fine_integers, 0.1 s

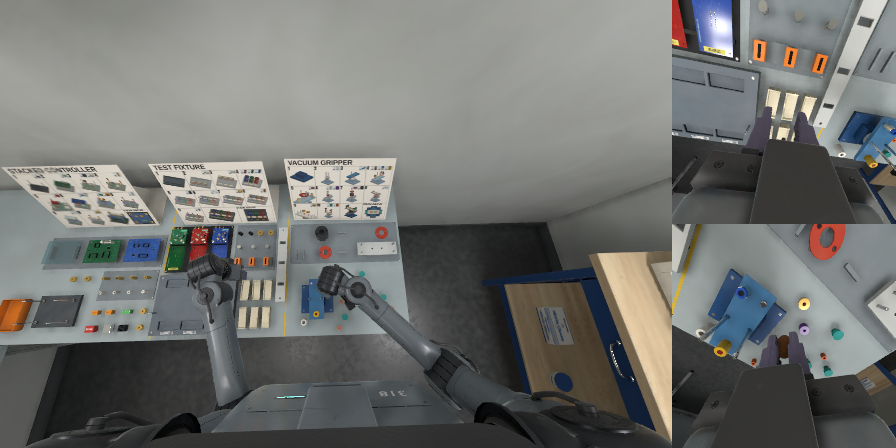R 259 10 123, 0 0 -100, 76 -65 0, 16. L 299 348 158, 0 0 -100, 0 -100 0, 34. Base. Camera 212 -2 981, 31 -1 -95, -3 -100 0
25864,1008,12323,28488,13194,-64,1595,29945,34844,15754,31396,78,62,3424,0,0,0

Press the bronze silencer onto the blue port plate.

26627,4642,11947,27714,14873,9,701,29921,34842,15749,31398,58,49,3424,5,-6,-1
